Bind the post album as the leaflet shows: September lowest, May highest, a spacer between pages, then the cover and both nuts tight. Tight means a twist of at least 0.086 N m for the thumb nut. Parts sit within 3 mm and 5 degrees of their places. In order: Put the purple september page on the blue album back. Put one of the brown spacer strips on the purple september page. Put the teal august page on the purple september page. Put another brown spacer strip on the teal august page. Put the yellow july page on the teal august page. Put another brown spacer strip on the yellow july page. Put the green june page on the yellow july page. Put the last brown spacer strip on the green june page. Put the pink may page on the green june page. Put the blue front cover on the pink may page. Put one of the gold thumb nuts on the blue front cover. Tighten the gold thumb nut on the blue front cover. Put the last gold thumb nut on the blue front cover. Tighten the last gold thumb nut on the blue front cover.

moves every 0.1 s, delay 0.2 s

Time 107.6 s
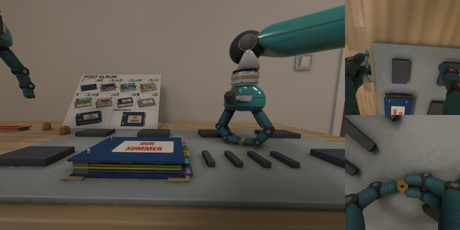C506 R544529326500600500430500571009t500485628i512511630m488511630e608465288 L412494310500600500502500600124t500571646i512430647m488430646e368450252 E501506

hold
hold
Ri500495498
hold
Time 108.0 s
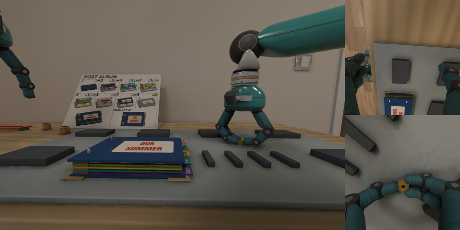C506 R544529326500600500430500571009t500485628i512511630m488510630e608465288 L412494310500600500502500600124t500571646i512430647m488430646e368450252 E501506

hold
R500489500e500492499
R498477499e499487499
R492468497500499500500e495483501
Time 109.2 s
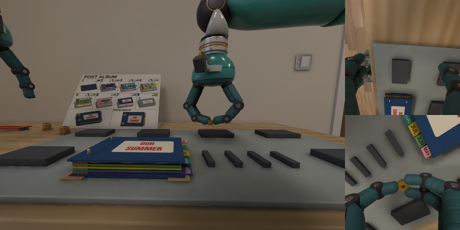C506 R517515317500600500411500545008t500485628i512511630m488510630e589459298 L412494310500600500502500600124t500571646i512430647m488430646e368450252 E501506

R451501484500483500500e457500511
R451500484500483501500e456498508
R450500483499482501500
R450500484500482500500
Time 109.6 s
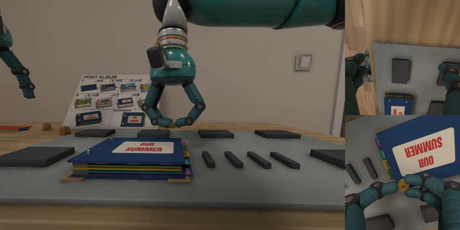C506 R495515310500600500402500521008t500485628i512511630m488510630e569458303 L412494310500600500502500600124t500571646i512430647m488430646e368450252 E501506

R451500484500483500500
R453500484500483501500
R458501486500484501500
R470507490500489501500
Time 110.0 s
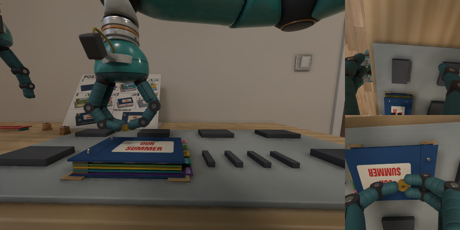C506 R472515303500600499400500491008t500485628i512510630m488510630e549459303 L412494310500600500502500600124t500571646i512430647m488430646e368450252 E501506

R483512494
R493509498501499500500
R498503500
hold
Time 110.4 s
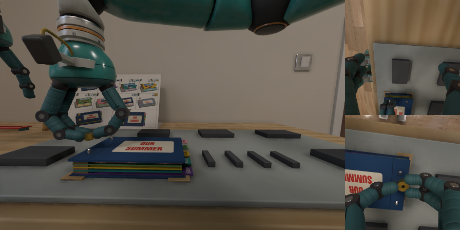C506 R465518301500600500401500484008t500485628i512510630m488510630e540461302 L412494310500600500502500600124t500571646i512430647m488430646e368450252 E501506

hold
R501500499
R503501498
R503502497
R503503497
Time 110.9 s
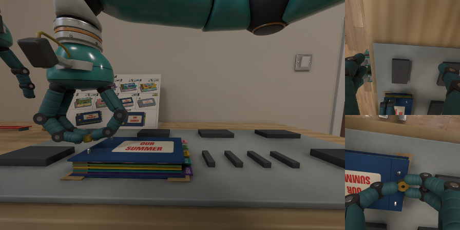C506 R465519300500600500401500484008t500485628i512510630m488510630e540461302 L412494310500600500502500600124t500571646i512430647m488430646e368450252 E501506

R503503497e502497500
R503502497
R503502497
R502504498
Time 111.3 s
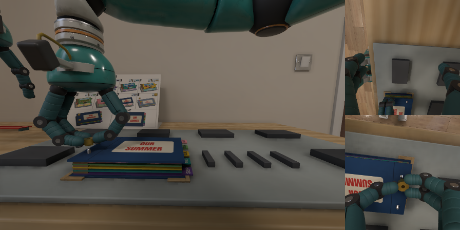C506 R467520299500600500401500484008t500485628i512510630m488510630e541461302 L412494310500600500502500600124t500571646i512430647m488430646e368450251 E501506

R501503499
R500503499
R500504500
R500500500
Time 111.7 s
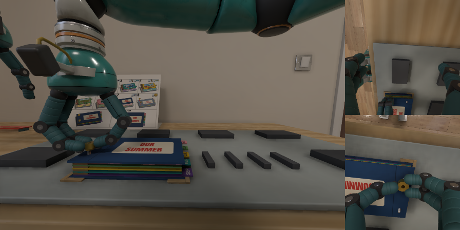C506 R467521298500600500401500484008t500485628i512510630m488510630e542462302 L412494310500600500502500600124t500571646i512430647m488430646e368450251 E501506

hold
hold
R500500500
hold
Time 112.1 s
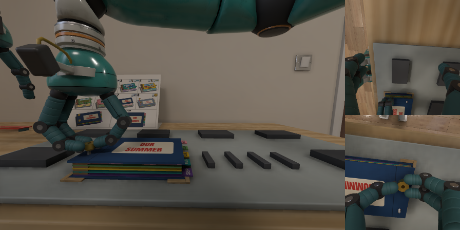C506 R467521298500600500401500484008t500485629i512510630m488510630e542462302 L412494310500600500502500600124t500571646i512430647m488430646e368450251 E501506

hold
R500499500
hold
R500499499
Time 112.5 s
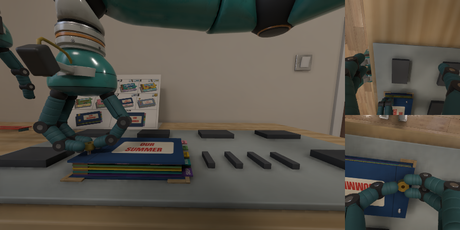C506 R467521298500600500401500484008t500485629i512510630m488510630e542462302 L412494310500600500502500600124t500571646i512430647m488430646e368450251 E501506

R499499499
hold
hold
hold
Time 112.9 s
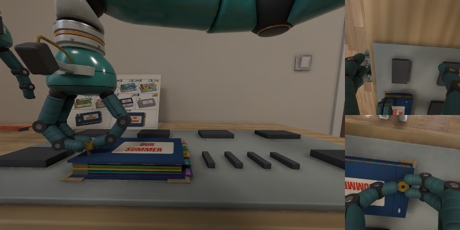C506 R467521298500600500401500484008t500485629i512510630m488510630e542461302 L412494310500600500502500600124t500571646i512430647m488430646e368450251 E501506

R500501500
R500502500
R500503500
R500503500
R500503500
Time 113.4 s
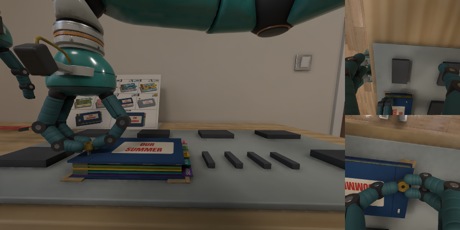C506 R467521298500600500401500484008t500485629i512510630m488510630e542462302 L412494310500600500502500600124t500571646i512430647m488430646e368450251 E501506

R500503500
hold
R500500500
hold
hold
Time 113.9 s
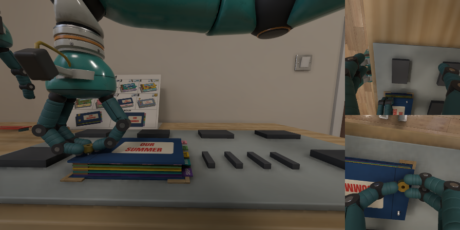C506 R467522298500600500401500484008t500485629i512510630m488510630e542462302 L412494310500600500502500600124t500571646i512430647m488430646e368450251 E501506

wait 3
R500500500500523500500
R500501500500546500500
R500501500500555500500
R499501500500555500500e499494499
R499501501500555500500
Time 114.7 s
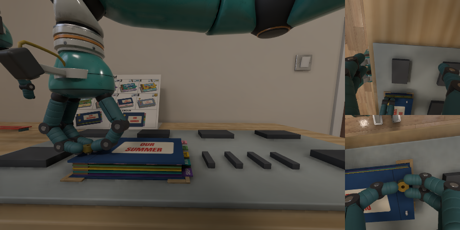C506 R467522298500600500404500527008t500485629i512510630m488510630e541462302 L412494310500600500502500600124t500571646i512430647m488430646e368450251 E501506

R500501501500556500500
R500501501500556501500
R500501501500556500500e499494499
R500501501500555500500
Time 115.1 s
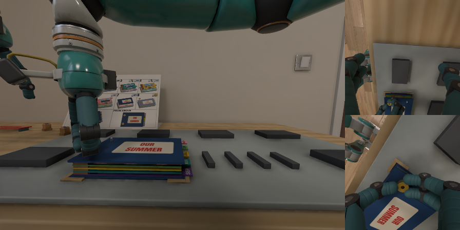C506 R467522298500600500465500594007t500485629i512509629m488510629e541460302 L412494310500600500502500600124t500571646i512430647m488430646e368450252 E501506

R500501501500555500500
R500501501500556500500
R500501501500556500500t500503499i500498499m500498500e498491498
R500501501500556500500t500501500i500499500m500499500
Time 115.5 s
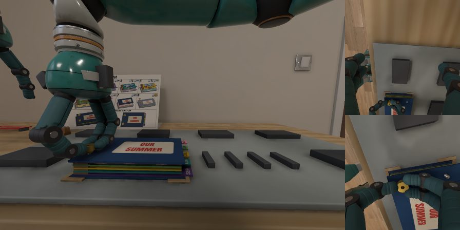C506 R467522298500600499535501594007t500485629i512509629m488510629e541458302 L412494310500600500502500600124t500571646i512430647m488430646e368450252 E501506

R500501501500552500500t500499500i500501500m500501500
R500501501500533500500t500498500i500502500m500502500
Rt500497500i500504500m500503500
Rt500496500i500505500m500504500
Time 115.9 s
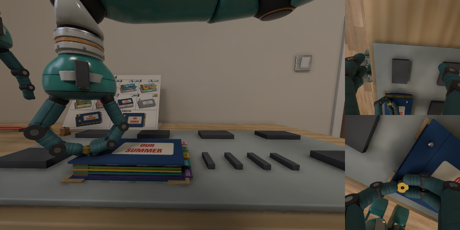C506 R467523298500600499590500543009t500484629i512509629m488511630e541455301 L412495310500600500502500600124t500571646i512430647m488430646e368450251 E501506

R500500500500500500500
Rt500500499i500504501m500503500
R500500500500496500500t500501500i500503501m500503500
R499500500500477500500i500503501
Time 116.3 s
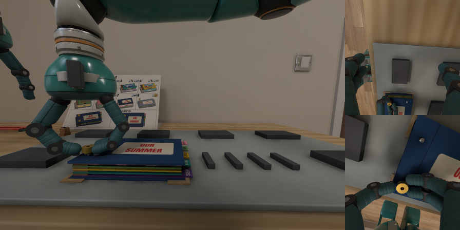C506 R467523298500600500592500539018t500480629i512514629m488515630e541455301 L412495310500600500502500600124t500571646i512430647m488430646e368450251 E501506

R499499499500457500500m500502501
R499499499500447500500e500505501
R499500499500444500500
R499500499500444500500
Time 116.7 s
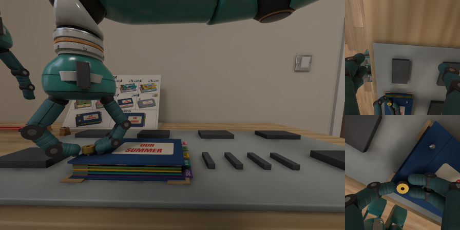C506 R467523298500600500568500574019t500481629i512517630m488517630e541457301 L412495310500600500502500600124t500571646i512430647m488430646e368450251 E501506

R499500499500444500500e498503500
R499500499500445500500
R500500499500445500500
R501501499500445500500
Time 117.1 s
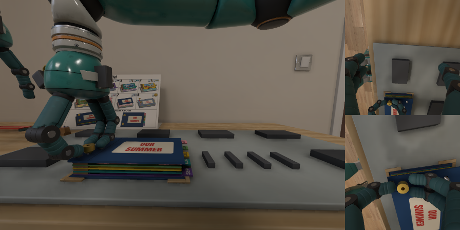C506 R466523298500600500491500600019t500481629i512517630m488517631e540459301 L412494310500600501502499600124t500571646i512430647m488430646e368450251 E501506

R501500499500444500500e500504501
R500500499500445499500
R501500500500445499500
R500500500500444500500e500502500
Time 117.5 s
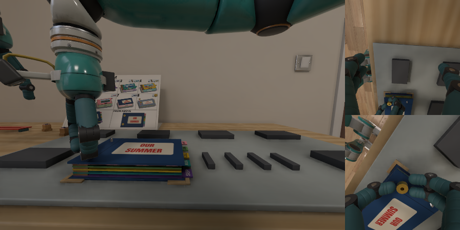C506 R466522297500600500421500561019t500481629i512517630m488517631e541461302 L412494310500600500502500600124t500571646i512430647m488430646e368450252 E501506

R501501500500444500500
R501500500500445500500
R500500500499445500500
R499500501500445500500e498501500
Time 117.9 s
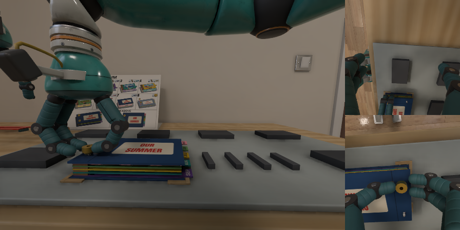C506 R467523297500600500401500483019t500481629i512517630m488517631e541464302 L412495310500600500502500600124t500571646i512430647m488430646e368450251 E501506

R500501501500444500500
R500500500500444500500
R499500500500445500500
R499500500500445500500e498501500
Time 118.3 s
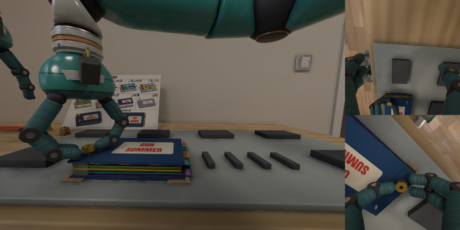C506 R466523298500600500455499411019t500481629i512517630m488517631e541465302 L412494310500600500502500600124t500571646i512430647m488430646e368450251 E501506

R499500500500444500500
R500500500500445500500
R500500499500445500500t500505500i500496500m500496500
R500501499500444500500i500495500m500495500e500501500
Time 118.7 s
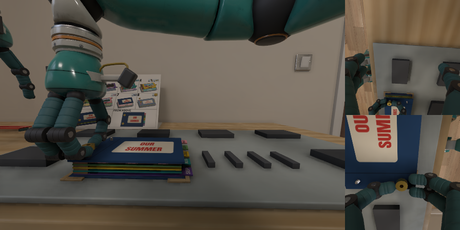C506 R466522298500600499525500403019t500481629i512517630m488517631e541466303 L412494310500600500502500600124t500571646i512430647m488430646e368450252 E501506

R500500499500445500500t500505500m500495500
R500500499500445500500t500499500i500501500m500500499
R500500499500448500500t500500499i500499499m500500499e501501500
R500500500500467500500t500502498i500496498m500499499
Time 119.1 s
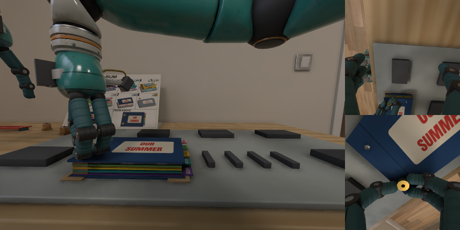C506 R466522297500600499588500452011t500485629i512514631m488513631e541467303 L412494310500600500502500600124t500571646i512430647m488430646e368450252 E501506

Rt500504498m500497499
Rt500502499i500497498m500498499
R500500500500500500500i500497499m500499500
Rt500501500
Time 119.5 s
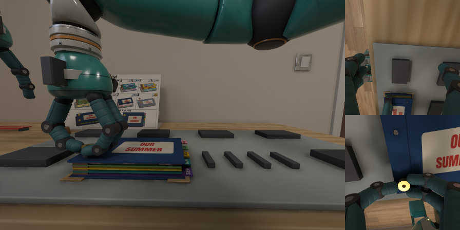C506 R466522297500600499599500490010t500486628i512514630m488512629e541467303 L412494310500600500502500600124t500571646i512430647m488430646e368450251 E501506

R500500500500504500500
R500500500500523500500
R500500500500543500500
R500500500500553500500m500499500e501498500
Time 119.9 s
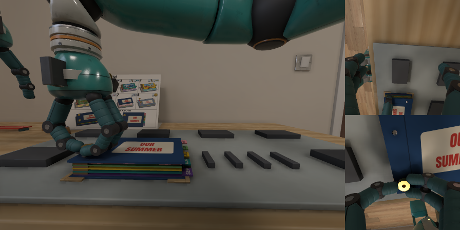C506 R466522297500600500594500467010t500486629i512513630m488511630e541467303 L412494310500600500502500600124t500571646i512430647m488430646e368450251 E501506

R500500500500555500500t500502499
R500500500500556500500t500503499i500497499
R500500500500555500500t500504498m500499499e500495500
R500500500500555500500m500498499
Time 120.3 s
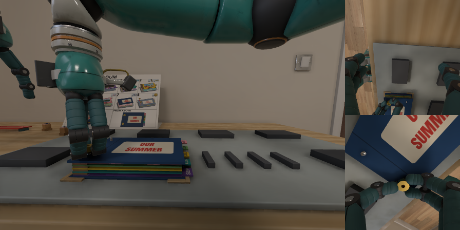C506 R466523298500600499550500413009t500486629i512512630m488511630e541467303 L412494310500600500502500600124t500571646i512430647m488430646e368450251 E501506

R500500499500556500500t500505498i500497499
R500500499500556500500
R499500499500555500500
R499500499500555500500i500497499e499494499
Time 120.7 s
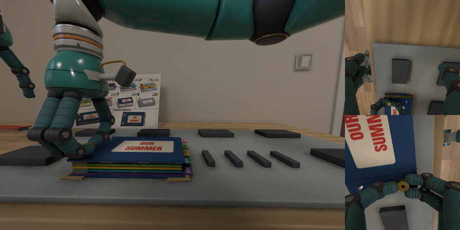C506 R466522298500600500470499405008t500486629i512512630m488510629e541465303 L412494310500600500502500600124t500571646i512430647m488430646e368450252 E501506

R499500498500555500500
R500500498500555500500
R499500498500555500500
R499500498500555500500
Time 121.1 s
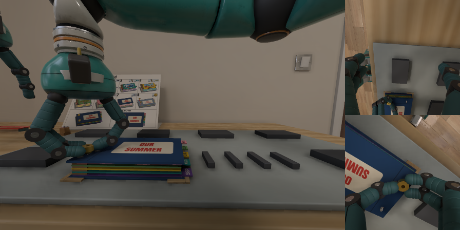C506 R467523298500600500410500457008t500486629i512512630m488510629e541464302 L412494310500600500502500600124t500571646i512430647m488430646e368450251 E501506

R499500498500556500500t500505497e499494499
R499500498500555500500
R498499499501555500500
R498500499500555500500
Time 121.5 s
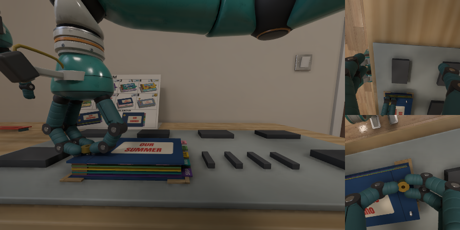C506 R467523298500600500407500537008t500486629i512512630m488510629e541462302 L412494310500600500502500600124t500571646i512430647m488430646e368450251 E501506

R498500499500555500500e499494499
R498500499500555500500
R498499499501556500500
R498499499501556500500e499491498
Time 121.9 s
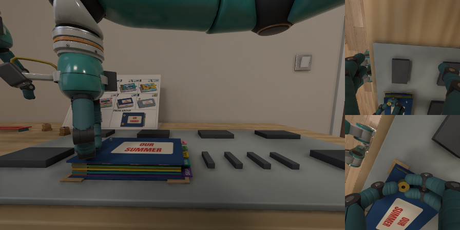C506 R467523297500600499465501593007t500486629i512512630m488510629e541460302 L412494310500600500502500600124t500571646i512430647m488430646e368450251 E501506

R498500500500555500500t500505498i500496499m500497500
R498500500500555501500
R499500500500556500500t500504498i500497498m500497499
R499499500500556500500t500501499i500499499m500499499e497491498
